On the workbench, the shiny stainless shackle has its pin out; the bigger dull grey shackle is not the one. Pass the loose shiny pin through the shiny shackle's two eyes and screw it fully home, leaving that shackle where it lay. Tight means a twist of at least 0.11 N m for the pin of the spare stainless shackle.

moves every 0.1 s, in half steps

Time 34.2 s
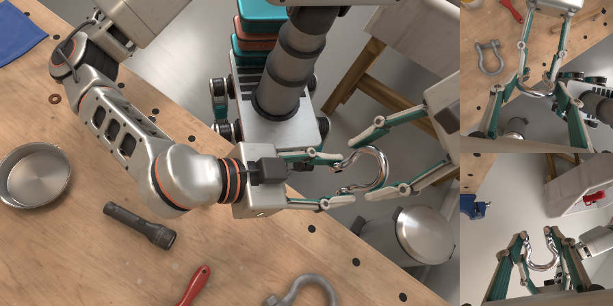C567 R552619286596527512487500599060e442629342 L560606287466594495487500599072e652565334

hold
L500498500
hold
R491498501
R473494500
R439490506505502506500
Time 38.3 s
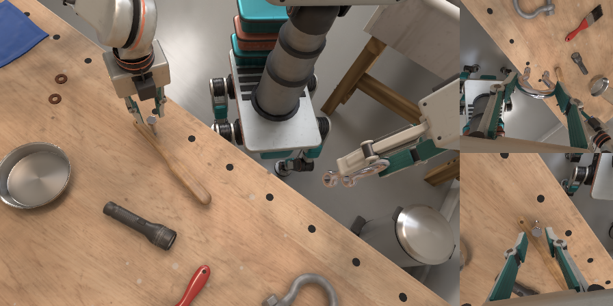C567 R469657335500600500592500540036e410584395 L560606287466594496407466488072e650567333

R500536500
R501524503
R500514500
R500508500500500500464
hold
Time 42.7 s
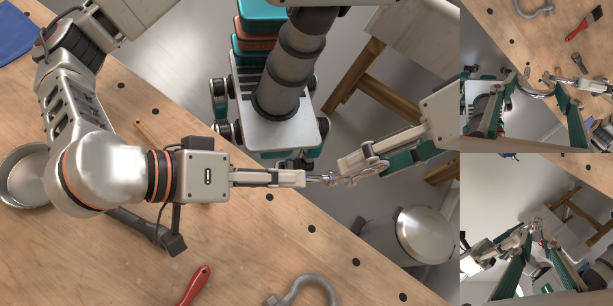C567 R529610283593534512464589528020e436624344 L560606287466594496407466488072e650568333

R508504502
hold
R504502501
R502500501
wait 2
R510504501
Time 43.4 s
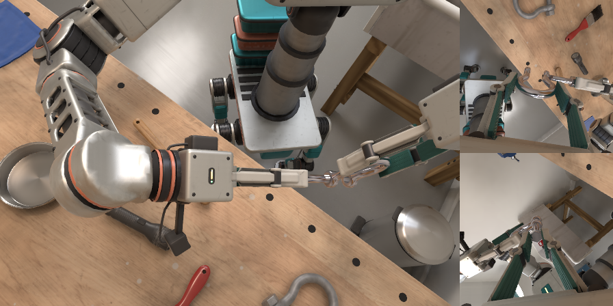C567 R530611283593534512464589528020e437624344 L560606287466594496407466488072e650568333

R522508503501498498500
R532512504
R536512505
R534510504
R529510503
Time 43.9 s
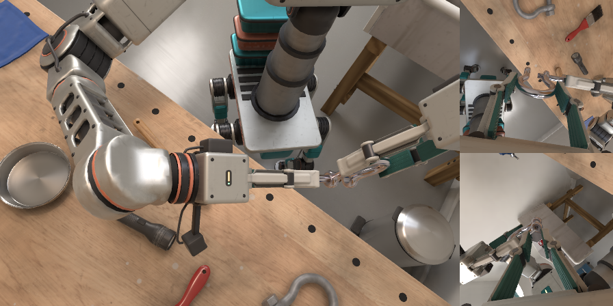C567 R536613284593534513464589528020e439626343 L560606287466594496407466488072e650568333

R522508503
R516506503
R512504502
R510502503
hold
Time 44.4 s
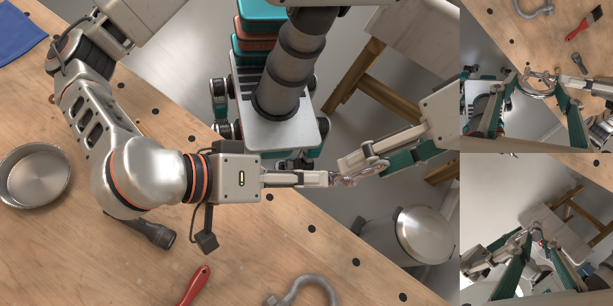C567 R540614284593534513464589528020e441628342 L560606287466594496407466488072e650568333

hold
R502500501
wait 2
R502500501544516505500
R502500501591532511500
R502500501625546516500e497496501
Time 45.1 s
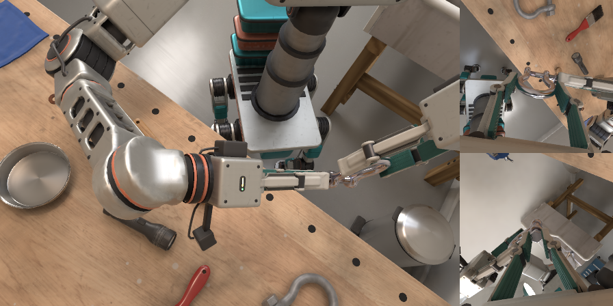C567 R540614284593533513465580548020e440628342 L560606287467594496407466488072e650568333

R502500501637550517500
R502500501640550516500
R502500501641550517500
R500498500641550517500
R500498500641550517500
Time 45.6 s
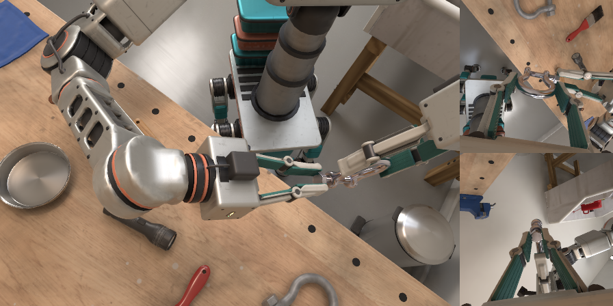C567 R540614284593533512489495599020e439626343 L560606287467594496407466487072e650567333

R502498501641550517500
R502500501641550517500
R502500501641550517500
R500500500641550517500e496492501
R500498500641550517500
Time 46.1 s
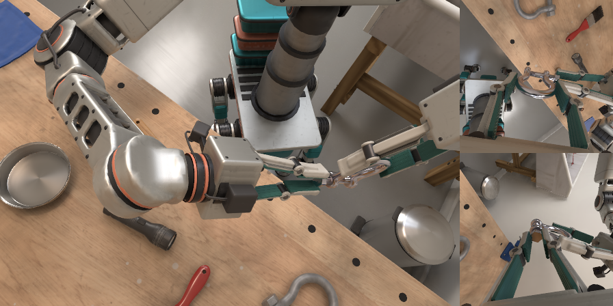C567 R540614284593533512525414545020e438623343 L560606287467594496407467487072e650567333

R500500500641550517500
R500500500641550517500
R502500501641550517500
R500500500640550516500
R502500501640550516500
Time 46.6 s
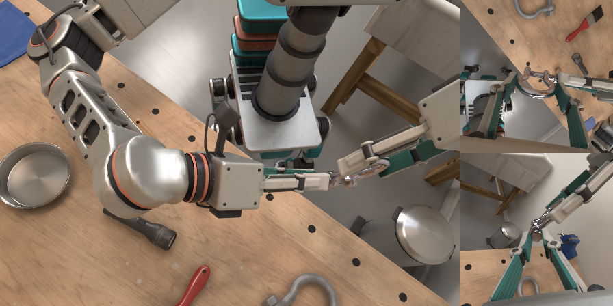C567 R540614284593534512534426442020e436621343 L560606287467594496407467488072e650567333

R500500500641550517500
R500498500641550517500
R500498500641550517500
R500500500641550517500
R500500500641550517500
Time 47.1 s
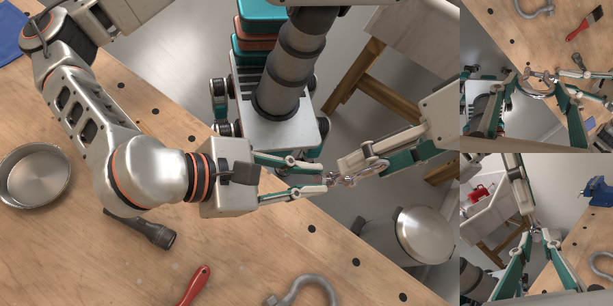C567 R540614284593534512507517402020e434617344 L560606287467594496407466488072e650567333

R500500500633548516500
R500500500595534511500
R499500502553518506500
hold
hold
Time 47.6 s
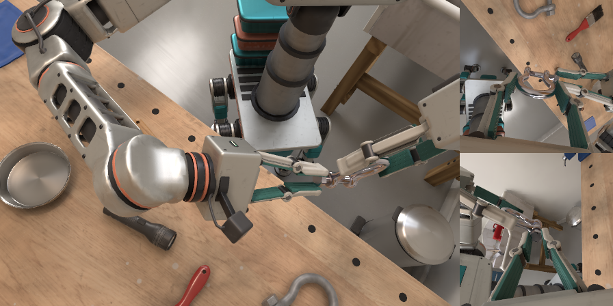C567 R540614284593534512483571431020e433614344 L560606287467594496407466488072e650567333

hold
hold
R500500500500500500515
R500500500500500500510
hold
hold
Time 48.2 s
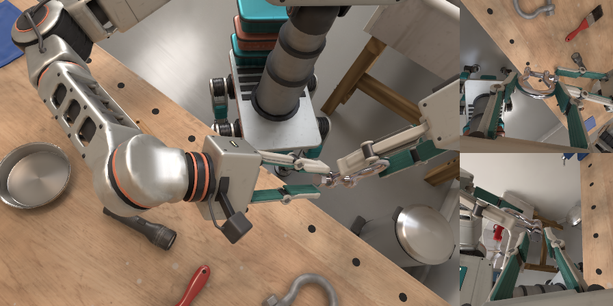C567 R540614284593534512483571432030e433614344 L560606287466594496407466488072e650568333

hold
hold
R502500501478490497500
R502498501437476493500
R502498501399462489500
R500498500378456487500
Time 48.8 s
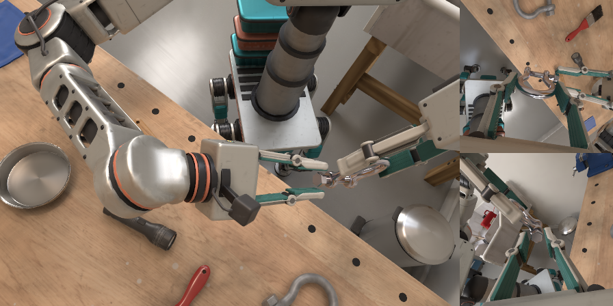C567 R540614284593534513497541409030e434615343 L560606287466594496407466488072e650568333

R500500500371452485500
R500500500369452484500
R500500500367452484500
R499500502367450484500
R499500502367450484500
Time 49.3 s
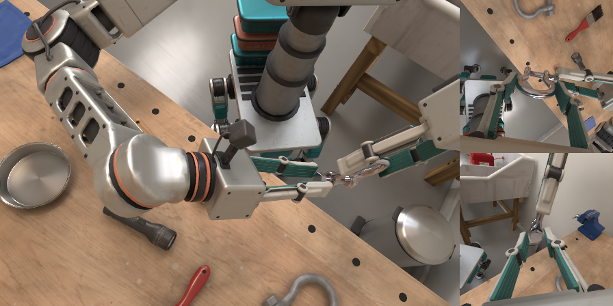C567 R540614284593535512530449419030e435618343 L560606287466594496407466488072e650568333

R500500500367450484500
R500500500367452484500
R500500500367452482500e511522499
R500500500369450482500
R500500500369450484500
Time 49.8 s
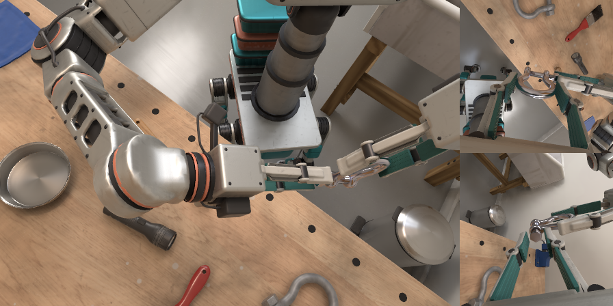C567 R540614284593534513533406508030e437622343 L560606287466594496407466488072e650567333

R500500500367452484500
R500500500367452484500
R501500503367450484500
R502500501367450484500
R500500500367450484500
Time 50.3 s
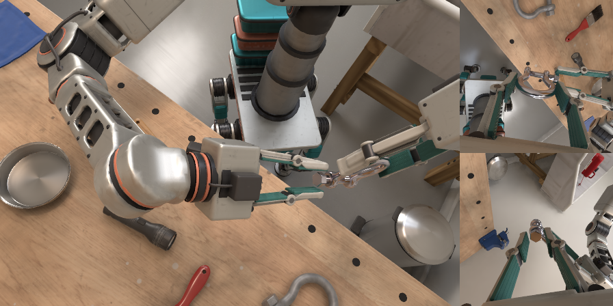C567 R540614284593535513505455589030e439624343 L560606287466594496407466488072e650567333

R500500500367452482500
R500500500369452482500
R500500500369450484500
R500500500367450484500
R500500500367450484500
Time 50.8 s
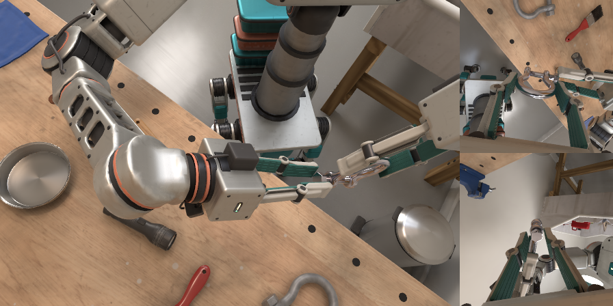C567 R540614284593534513471547583030e440626342 L560606287466594496407466488072e650567333

R499500502377454485500
R500500500395462486500
R500500500421472490500
R500500500449482495500
R500498500471490497469
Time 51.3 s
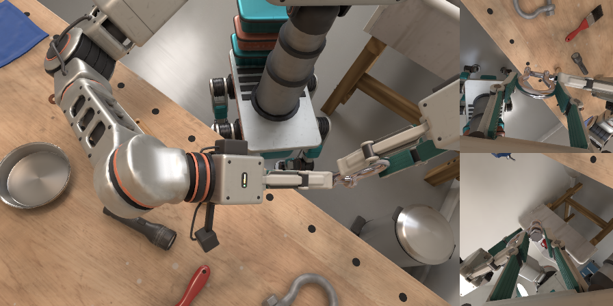C567 R540614284593535512463587532030e441627342 L560606287466594496407466488072e650567333

hold
hold
hold
hold
hold
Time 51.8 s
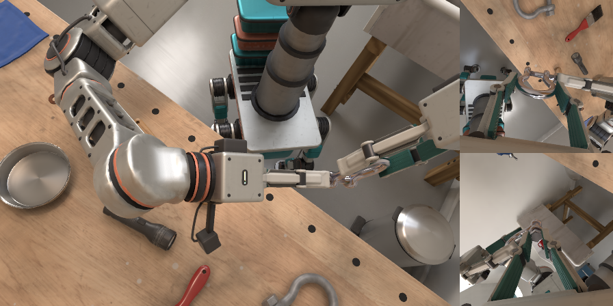C567 R540614284593535512463588528020e441627342 L560606287466594496407466488072e650567333

R500500500524508503500
R500500500567524508500
R500500500607540512500e500502500
R500500500629548515500
R501500503636550515500
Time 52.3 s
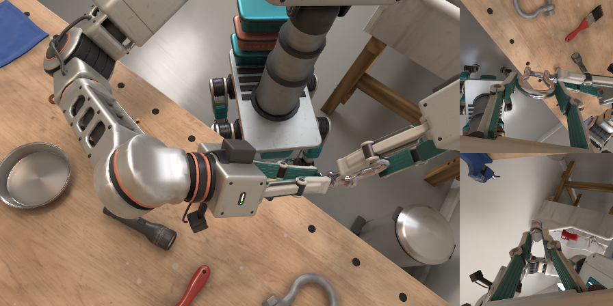C567 R540614284593535513470552580020e440627342 L560606287466594496407466488072e650568333

R500500500640552516500
R500500500640552516500
R500500500641552517500
R500500500641552517500
R500500500641552519500
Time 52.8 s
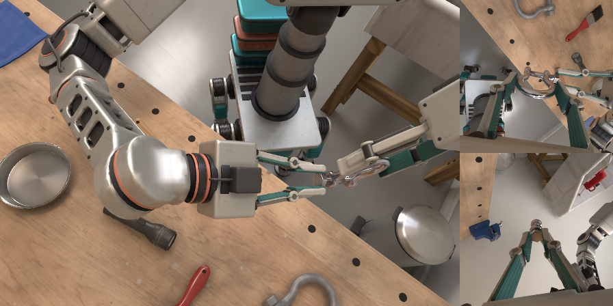C567 R540614284593534513504455589020e439625342 L560606287467594496407466488072e650567333

R500498500639552518500
R500498500639552518500
R501500503640552516500
R501500503641552517500
R500500500641552517500
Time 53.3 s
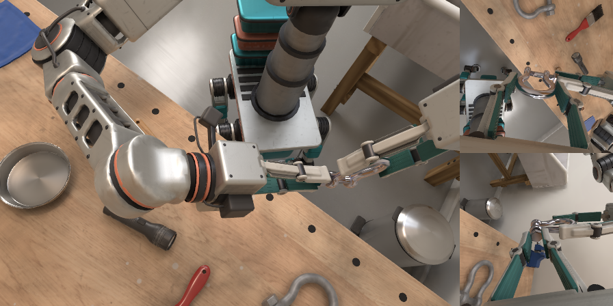C567 R540614284593534513534406503020e437622343 L560606287467594496407466488072e650567333

R500498500641552519500
R500498500641552519500
R500500500639552518500e496492501
R502500501640552516500
R502500501640552516500
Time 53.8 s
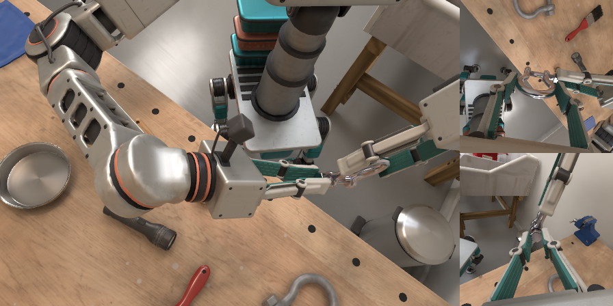C567 R541614284593534512527457414020e436620343 L560606287466594496407466488072e650568333

R500500500641552517500
R500500500641552519500
R500500500641552519500
R500500500641552519500
R500500500617544513500
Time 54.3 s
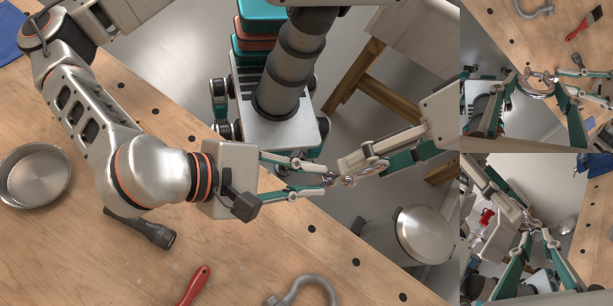C567 R541614284593535512491554416020e435616343 L560606287466594496407466488072e650568333

R500500500573528508500
hold
hold
hold
hold
R500498500500500500515
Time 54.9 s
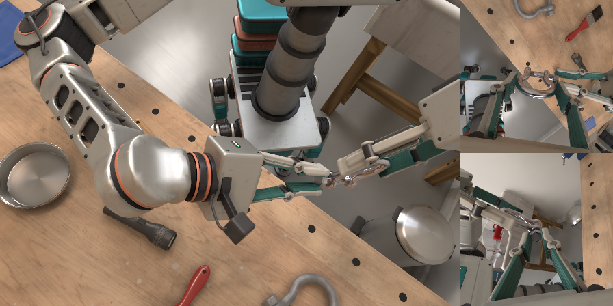C567 R541615284593535512483571432020e434615343 L560606287467594496407466488072e650568333

R500498500500500500510
hold
hold
R500500500494498500500
R499500502458484495500
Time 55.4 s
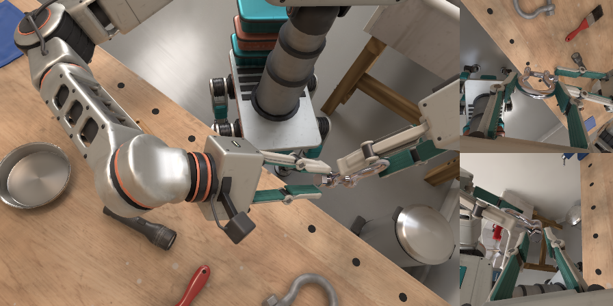C567 R541614284593535512483569430030e434615343 L560606287466594496407466488072e650568333

R499500502418468489500
R502500501385458485500
R500502500373454484500
R500500500369452484500
R500500500369450484500
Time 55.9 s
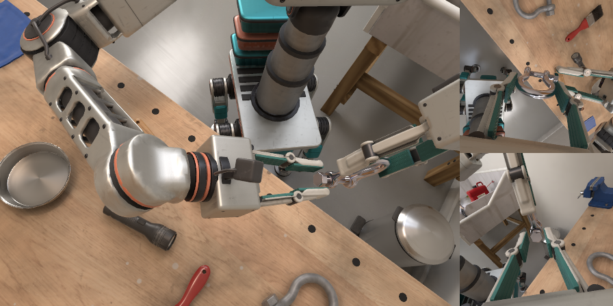C567 R540614284593534512515495401030e435618343 L560606287466594496407466488072e650568333

R502500501367450484500
R500500500367450484500
R500500500367452484500
R499500502367452484500
R502500501367452484500
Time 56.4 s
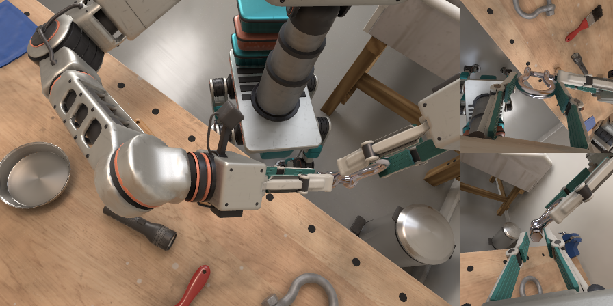C567 R541614284593534512536417458030e437621343 L560606287466594496407466488072e650568333

R500500500367450484500
R500500500369450484500
R500500500369450484500
R500500500367452482500
R500500500367452482500
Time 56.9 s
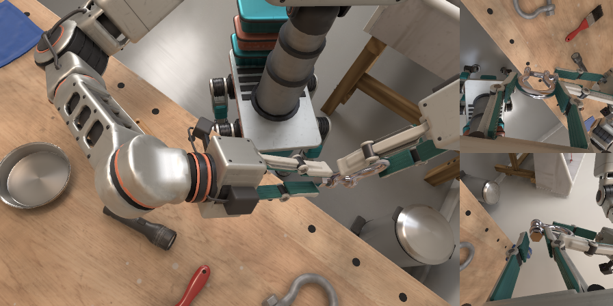C567 R541614284593534512522420555030e438623343 L560606287466594496407466488072e650568333

R500500500367450484500
R500500500367450484500
R500500500367450484500
R500500500367452484500
R499498502367452484500
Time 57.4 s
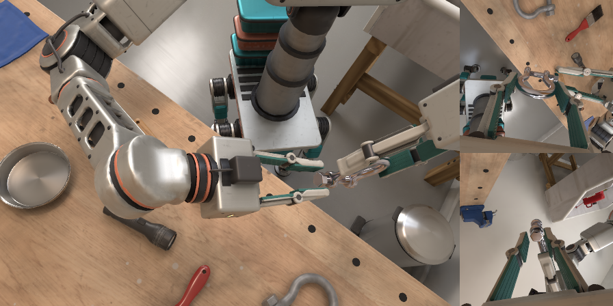C567 R540614284593534512486501599030e439625342 L560606287466594496407466488072e650568333

R501500503369450484500
R500500500369450484500
R500500500371452483500
R500500500387458486500
R500500500407466488500
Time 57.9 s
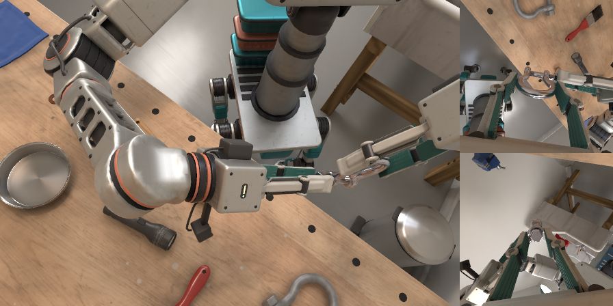C567 R541614284593534513464578552030e440627342 L560606287466594496407466488072e650568333

R500500500435476492500
R500500500459484496469
R500500500480492498500
hold
hold
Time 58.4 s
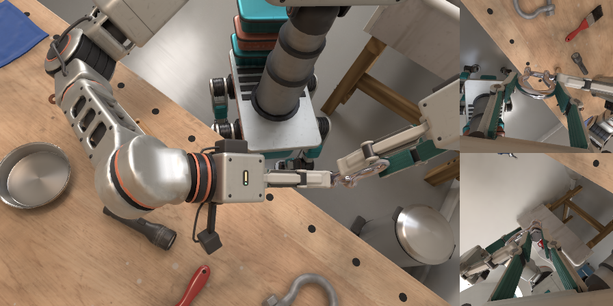C567 R541614284593535513463589528020e441627342 L560606287466594496407466488072e650568333

R500500500508504500500
R500500500544518505500e502504501
R500500500589532511500
R500500500621544515500
R500500500633550516500
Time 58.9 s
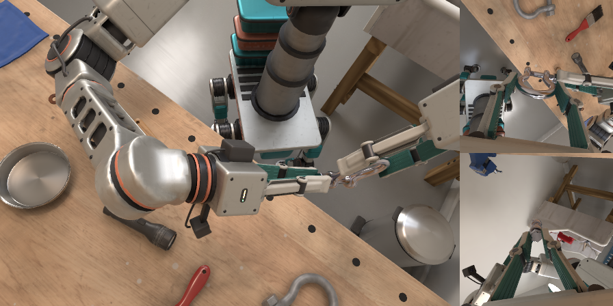C567 R541615284593534513468560573020e441627342 L560606287467594496407466488072e650568333

R500500500637552517500
R499500502639552518500
R502500501641552517500
R502500501641552517500
R500500500641552519500
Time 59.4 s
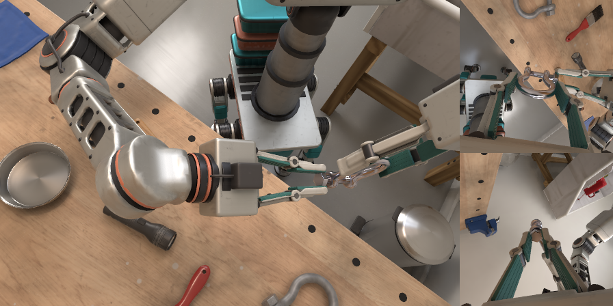C567 R541615284593534513500465594020e439625342 L560606287467594496407466488072e650568333

R500500500641552519500
R500498500639552518500
R501500503640552516500e496494501
R499500502640552516500
R500500500641552517500
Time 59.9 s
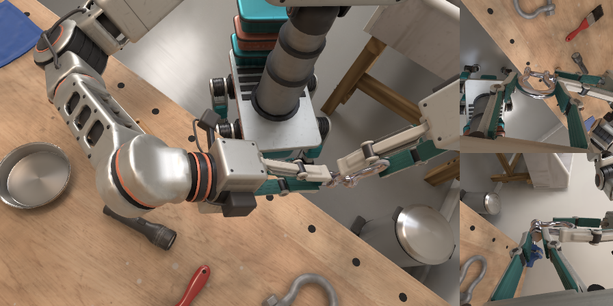C567 R541615284593534512532407515020e438623343 L560606287467594496407466488072e650568333

R500498500641552517500
R500498500641552517500
R500498500641552517500
R500500500640552516500
R500500500640552516500
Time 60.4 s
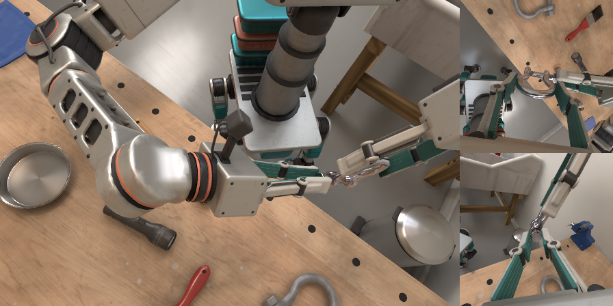C567 R541615284593534512530449419020e436620343 L560606287467594496407466488072e650567333

R500500500640552516500
R500500500641552517500
R500498500641552517500
R500498500641552517500
R502500501633548516500
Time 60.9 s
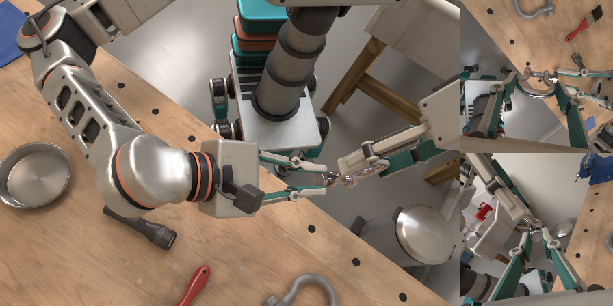C567 R541615284593535512495546411020e435616343 L560606287466594496407466488072e650568333

R500500500595536511500
R500500500
hold
R500498500506502500500
hold
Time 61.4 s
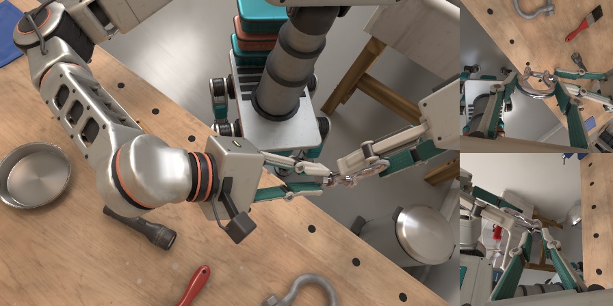C567 R541615284593535512483571432020e434615343 L560606287467594496407466488072e650568333

hold
R500500500500500500500
R500500500500500500515
R500500500500500500510
hold
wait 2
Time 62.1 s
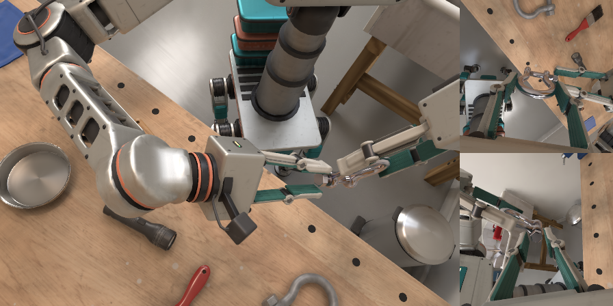C567 R541614284593535513483571432030e434615343 L560606287466594496407466488072e650568333

hold
R500500500476492497500
R500500500435476492500
R500500500399462488500
R500500500379454485500
